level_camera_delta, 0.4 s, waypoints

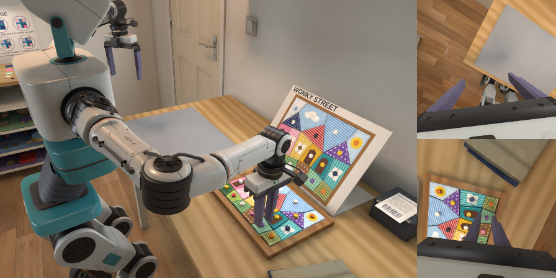R 155 617 584, 0 100 0, -83 0 -56, 30. L -355 406 1211, 0 100 0, 92 0 -40, 128. Base. Camera 1451, 0 52 86, 100 0 0

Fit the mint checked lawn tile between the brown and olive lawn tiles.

R492456501500500500528 L500500500 B500500500
